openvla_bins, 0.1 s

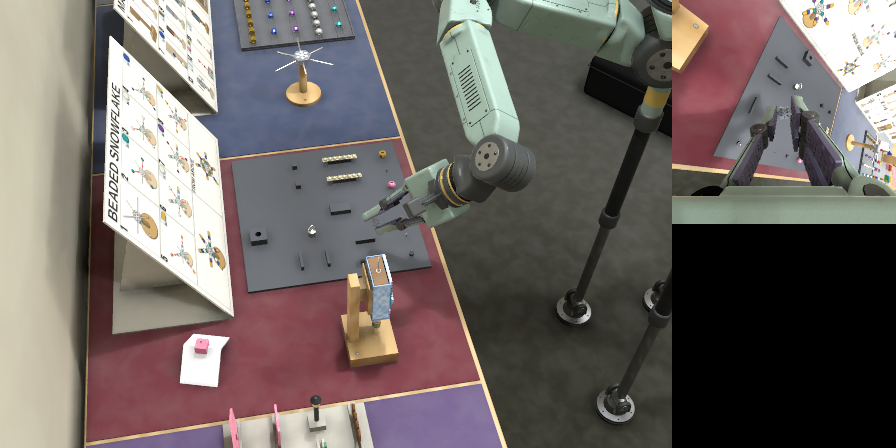R 74 -8 1344, -65 31 69, -45 -89 -2, 17. Base. Camera 1110, 0 -66 -75

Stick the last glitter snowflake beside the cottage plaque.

135 134 118 135 116 128 28 128 128 128
